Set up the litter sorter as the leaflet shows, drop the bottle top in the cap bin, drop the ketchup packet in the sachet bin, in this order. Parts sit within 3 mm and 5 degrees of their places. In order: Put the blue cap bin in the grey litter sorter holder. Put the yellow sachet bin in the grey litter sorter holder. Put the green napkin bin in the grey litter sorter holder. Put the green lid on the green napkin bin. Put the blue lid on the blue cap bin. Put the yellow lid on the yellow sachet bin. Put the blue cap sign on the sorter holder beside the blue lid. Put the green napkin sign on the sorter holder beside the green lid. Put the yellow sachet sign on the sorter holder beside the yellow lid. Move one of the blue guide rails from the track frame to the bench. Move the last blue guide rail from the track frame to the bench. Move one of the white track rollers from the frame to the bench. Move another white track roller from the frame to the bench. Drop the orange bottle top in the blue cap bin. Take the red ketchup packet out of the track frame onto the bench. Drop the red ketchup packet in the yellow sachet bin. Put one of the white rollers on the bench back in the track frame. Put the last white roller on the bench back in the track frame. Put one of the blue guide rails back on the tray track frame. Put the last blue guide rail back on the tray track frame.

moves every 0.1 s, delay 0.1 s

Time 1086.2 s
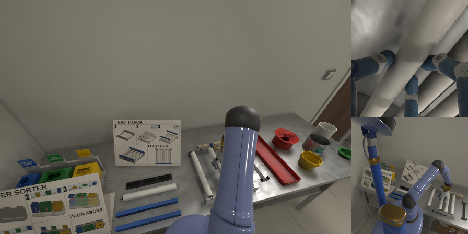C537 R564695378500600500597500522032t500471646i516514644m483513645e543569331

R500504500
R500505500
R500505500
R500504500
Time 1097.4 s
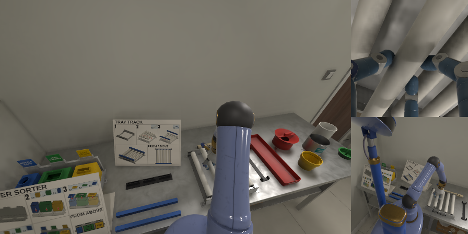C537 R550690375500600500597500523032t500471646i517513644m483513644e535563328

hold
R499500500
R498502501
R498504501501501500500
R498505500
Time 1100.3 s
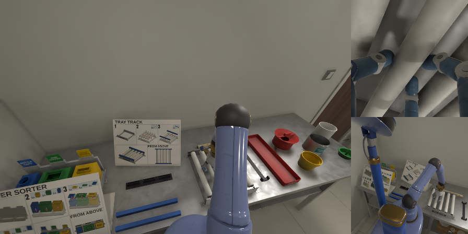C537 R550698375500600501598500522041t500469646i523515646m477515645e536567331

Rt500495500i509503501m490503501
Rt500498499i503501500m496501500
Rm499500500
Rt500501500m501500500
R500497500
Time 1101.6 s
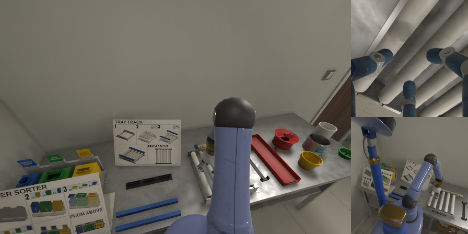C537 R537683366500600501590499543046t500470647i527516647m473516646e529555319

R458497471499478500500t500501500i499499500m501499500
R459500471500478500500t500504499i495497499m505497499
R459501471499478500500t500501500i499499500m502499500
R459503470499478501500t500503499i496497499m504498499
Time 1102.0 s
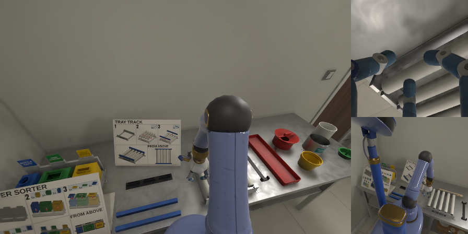C537 R519683353500600501571499570038t500473646i523514646m476514646e522550312

R458504469499478501500t500499500i501500500m499500500
R458503469499477500500m500500501
R458503470499478500500t500499501i501501501
R459504471500478501500
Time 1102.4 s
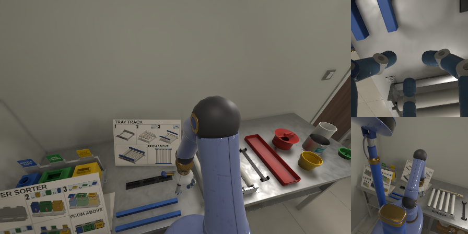C537 R501685340500600500543500590038t500473646i523513646m476514647e513548308

R459506471500478501500
R458507469499478500500
R457507469499478500500
R459507470499479500500
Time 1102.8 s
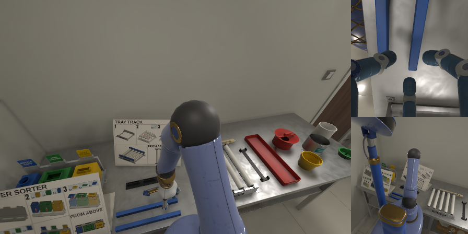C537 R480688325501600500507500600038t500473647i523514647m476514647e502549304

R461508472500480501500
R465510476500481501500
R472512480499485500500
R483512487499490500500
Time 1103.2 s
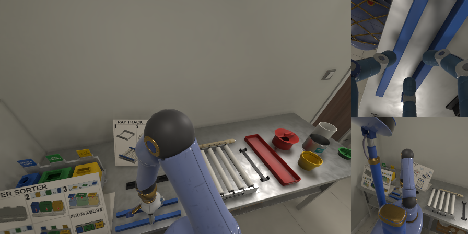C537 R467692316501600500483500599038t500473647i523514647m477514647e490553301

R491510492500495501500
R496507496500498501500
R499503498500499501500
hold
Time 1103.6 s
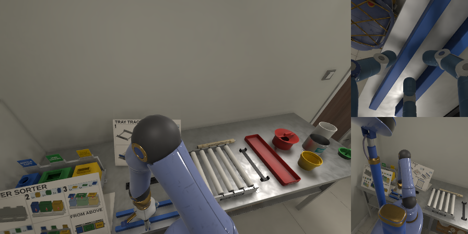C537 R464695314500600500478500598038t500473647i523514647m477514647e486555302

R500500500500500500500
hold
R500500500
R501502500
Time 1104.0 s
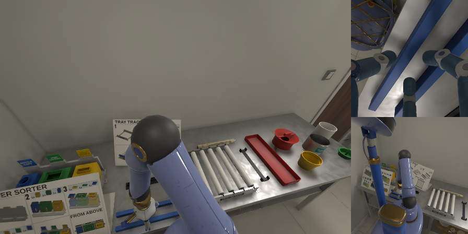C537 R464695313500600500478500597038t500473647i523514647m477514647e486555302

R502507501
R502512502
R502514502
R501513501
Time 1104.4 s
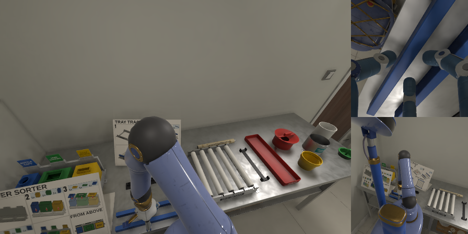C537 R465700314500600500478500598038t500473647i523514647m477514647e483559304

R500511500
R499508501t500504500i497498500m504498500
R500505500t500505498i493496497m507496497
Rt500501500i499499500m501499500
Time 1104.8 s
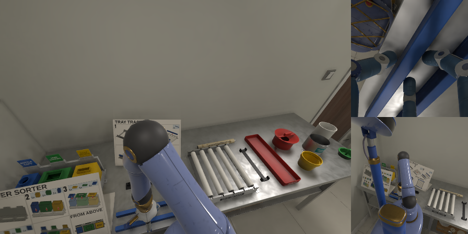C537 R465704314500600500478500598032t500476646i521512647m479512647e480562305

Rt500503499i496497498m504497498
R500500500t500509497i489493495m511493495
Rt500502501i498499501m502499501
Rt500498501i499500502m497502502
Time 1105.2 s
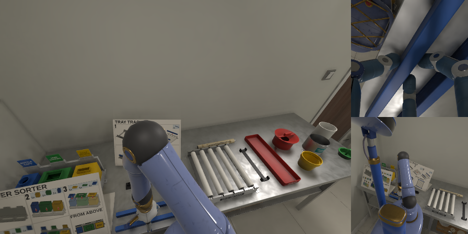C537 R465704314500600500478500598021t500479646i515509644m485509644e480562305

Rt500497501i500499502
Ri497498501
Rt500510497i490494495m511493495
Rt500519492i480488487m523486487
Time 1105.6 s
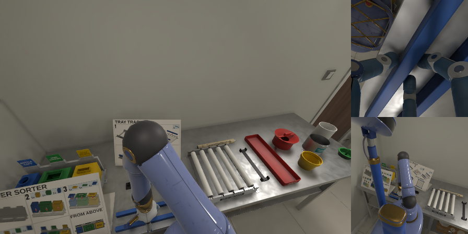C537 R465704314500600500478500598023t500478646i514508646m482510646e480562305

R500498500t500525487i474484479m530483479
R501495500i479485482m523485483
R501492500t500525486i484485486m516485487
R500489500t500524487i483485485m518485486
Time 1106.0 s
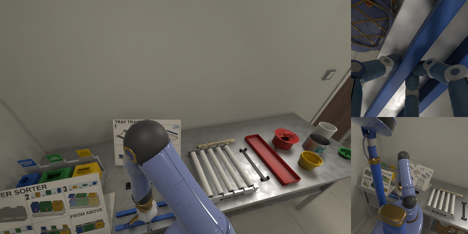C537 R465701314500600500478500597010t500480646i505508642m494508642e481560305

R500488500
R500488500
R500492500
hold
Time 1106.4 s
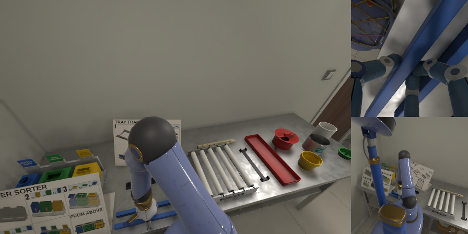C537 R465698314500600500478500598010t500480646i505508642m494508642e485557303

hold
R504491504
R510482510
R520478519e534486506
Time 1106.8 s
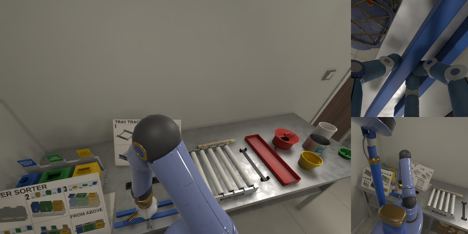C537 R468693317500600500478500598010t500480646i505508642m494508642e489554303

R528479527
R534483532
R538488532500499500500
R540491530
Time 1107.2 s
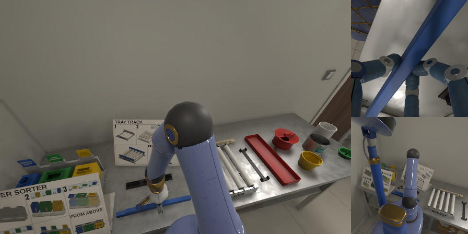C537 R481686329500600500477500597010t500481646i505508642m494508642e506549307

R542493528
R544495525
R547497522499500499500
R548497520
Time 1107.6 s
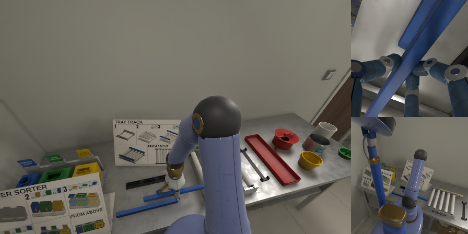C537 R501684340500600499477501597010t500481646i505508642m494508642e520549310

R549496518
R550495515
R552495511500499500500
R553496507
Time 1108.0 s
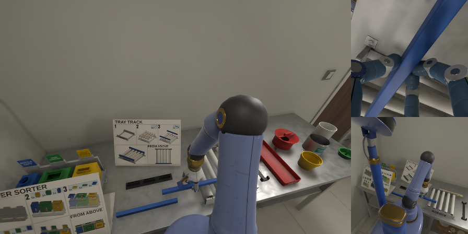C537 R523682347499600499476501597010t500481646i505508642m494508642e533549309

R553497503
R552498500
R551501497
R551502494
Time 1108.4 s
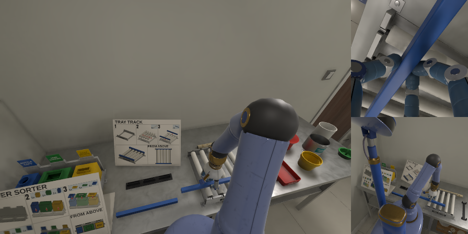C537 R546682347499600499476501597010t500481646i505508642m495508642e544549307

R550502493
R545504491500499499500
R538507489
R527508492
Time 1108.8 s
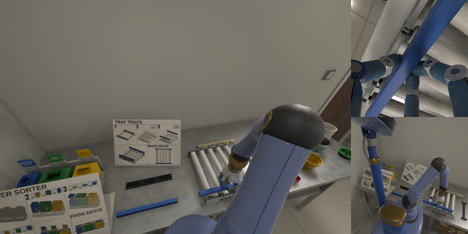C537 R565684343499600499475501597010t500481646i505508642m495508642e555551304

R516509495e512506502
R508506498e508504502
R503502499e503502501
R501500500e500501501
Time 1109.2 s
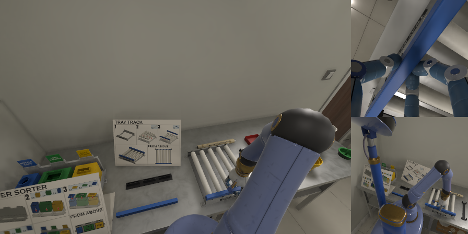C537 R570687341500600499475501597010t500481646i505508642m495508642e559553305

Re499501501
hold
hold
R500501500499501499500
R500503501499502498500
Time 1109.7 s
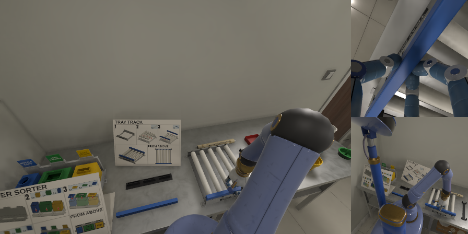C537 R570687341500600498475501597010t500481646i505508642m495508642e558554305

R500504501499502497500
R501504501499502497500
R501504500
R500504500
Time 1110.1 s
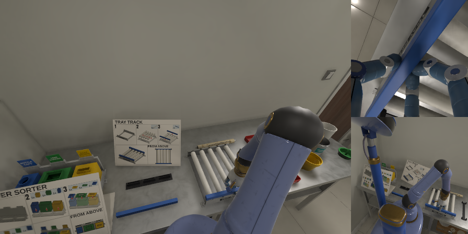C537 R571689342504600497478504597010t500481646i505508642m495508642e556555309

R500505500
R501505500
R501504500
R500504500
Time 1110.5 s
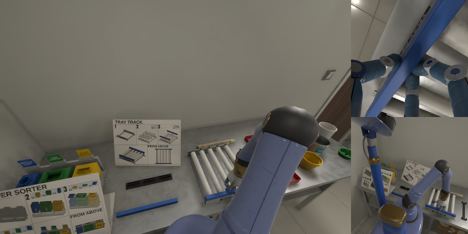C537 R571691342504600497478504597010t500481646i506508642m495508642e557556310

R499505500
R500505500
R500505500
R500500500
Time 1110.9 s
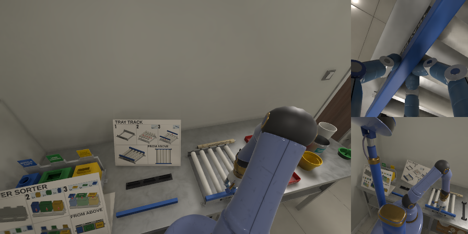C537 R571692342504600497478504598009t500480646i505508642m495508642e557556311

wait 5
R500499500
R500498500
hold
hold
hold
hold
R500499500t500518491i486488489m513489489
Rt500506498i495496497m505496497
Rt500499500i501500500m499500500
Rt500499500i501501500m499501500
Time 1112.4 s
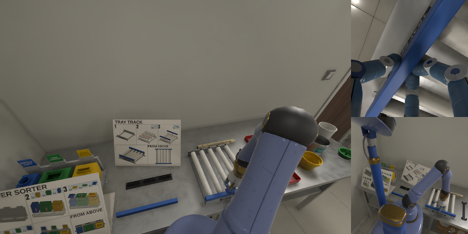C537 R571692342504600497478504597011t500480646i506508642m494508642e557556310

Rt500499500i502501500m499501500
Rt500498500i502501500m498501500
Rt500495500i507503501m493503501
Rt500494500i511503503m489503503
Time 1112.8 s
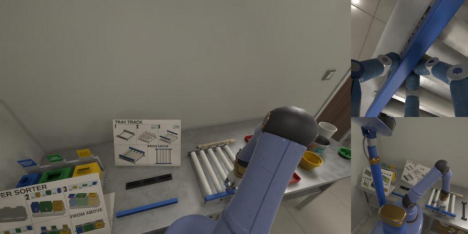C537 R571691342504600497478504597016t500477646i508510643m492510643e557556310

Rt500497500i514504504m488503503
Rt500501500i514503504m491502503
Rt500502500i507501502
R500498500t500501500i502500500m497500501
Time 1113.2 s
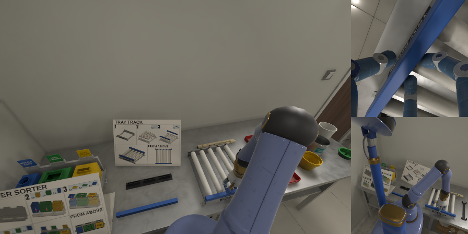C537 R571691342504600497478504597035t500474646i522513646m480513646e557556310

R500494500i499500500
R499485500
R496478499
R484479497
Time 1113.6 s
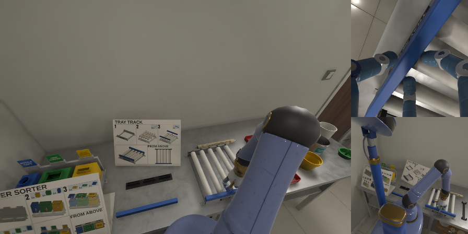C537 R570687342504600497478504597035t500474646i523513647m478512647e554552306

R470484496t500499500i501500500m498501500
R456489495500500501500
R448492494
R445495493
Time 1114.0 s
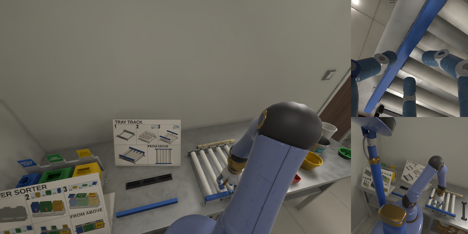C537 R552680340504600497478503597037t500473646i523513647m477513647e544547302

R445498493500500501500
R445500494
R445501494
R445503494500499502500
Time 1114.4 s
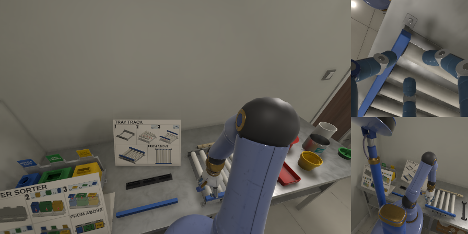C537 R531679337504600498478503597038t500473646i524513647m477514647e532545302

R445504494501499502500
R445504493
R444504492
R444505493500500502500
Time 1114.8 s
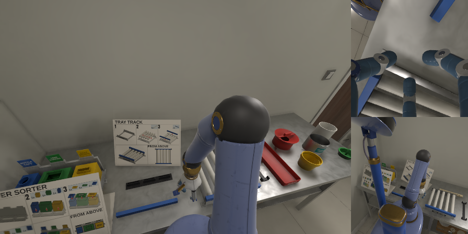C537 R507681334503600499477502597038t500473646i524513647m477514647e520545304

R445505494
R445506494
R446507494501500501500
R446508493
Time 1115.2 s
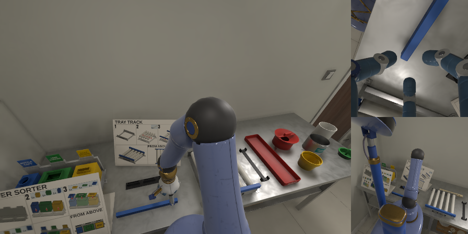C537 R481684331502600499477501597038t500473646i524513647m477514647e507549306

R447510492501500502500e471513508
R454515493e472516509
R463518494e471517508
R476518496e477515507
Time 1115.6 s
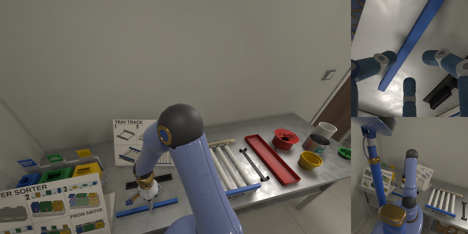C537 R462689328501600500477500597038t500473646i524513647m477514647e493556309

R488516499e485512506
R496511500e492508504
R498505500e497503501
Re499500500
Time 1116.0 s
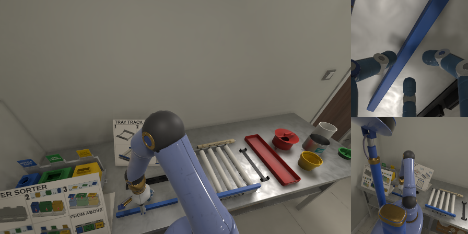C537 R457695328501600500477500597038t500473646i524513647m477514647e489559311

hold
hold
hold
R500507500
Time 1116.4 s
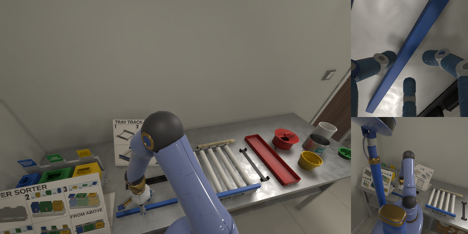C537 R457695328500600500477500597038t500473646i524513647m477514647e489559311

R500514499
R500516499
R501514499500500501500
R501511499
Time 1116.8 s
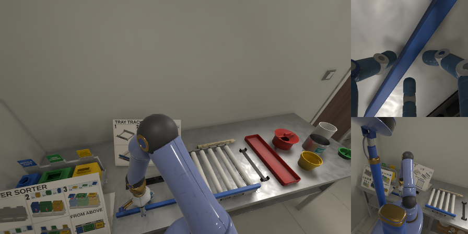C537 R457701327500600500477500597038t500473646i524513647m477514647e485564313

R500508499t500502500i497499500m502499500
R499505499i496498499m504498499
R500503500t500510496i487492494m513492494
R500501500t500501500i499499500m501500500
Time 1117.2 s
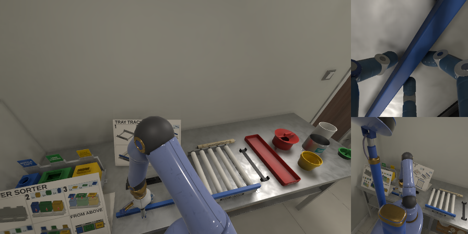C537 R457704327500600500477500597029t500476646i519511645m481511645e483565314

Rt500508497i490494496m509495496
Rt500514494i484491492m515491492
Rt500522489i475485483m525485483
Ri480487486m519487487
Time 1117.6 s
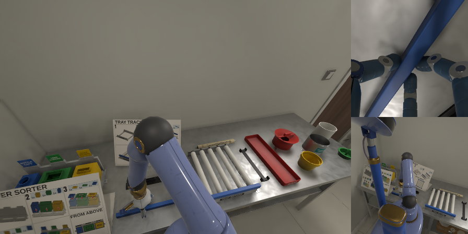C537 R457704327500600500477500597011t500480645i506508641m494508640e483566314

Rt500522489i485486488m515487489
Ri487486490m512487491
R500497500t500523488m512486490
R500494500i487485489m512485490
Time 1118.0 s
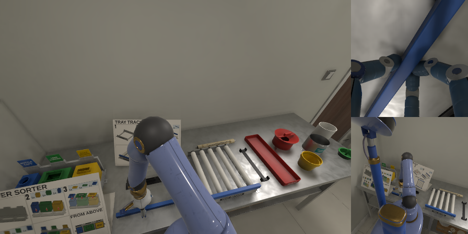C537 R457704327500600500477500597010t500481645i506508641m494508641e483565314

R500491500
R500489500
R500488500i488484488m511484489
R500488500
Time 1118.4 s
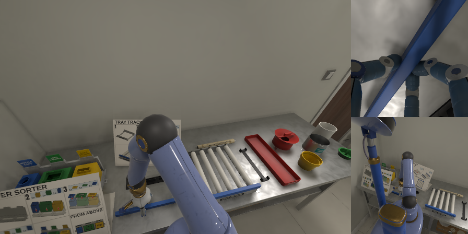C537 R457699327499600500477500597010t500481645i506508642m494508641e486562312

R500492500
Ri489483488
hold
Ri489483489m510483489
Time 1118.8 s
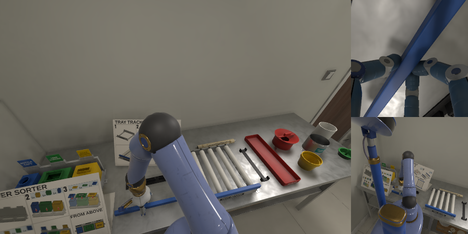C537 R457698327500600500477500597010t500480645i506508642m494508641e487561312

R501498500t500522489i484487487m515487488
R506490502
R514482505
R529478510
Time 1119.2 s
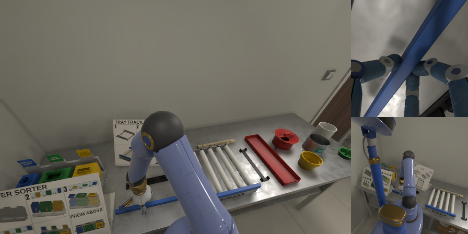C537 R460694328499600500477500597010t500481645i506508642m494508641e491558311

R542479515
R548482517
R549485519
R549488521
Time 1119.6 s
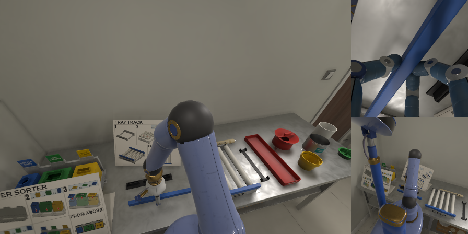C537 R479686335499600500477500597010t500481645i506508642m494508641e508551310

R549490524
R548491527
R547492530500500498500
R546494533
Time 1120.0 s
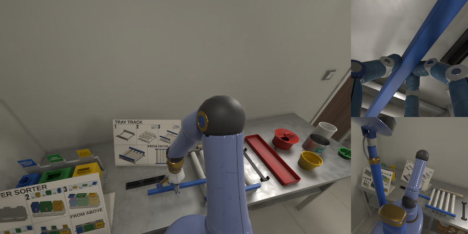C537 R500682347500600500477500597010t500481645i506509642m494508641e522549311

R544495536500500499500
R542495539i485485487
R540495541i485486487
R538496543
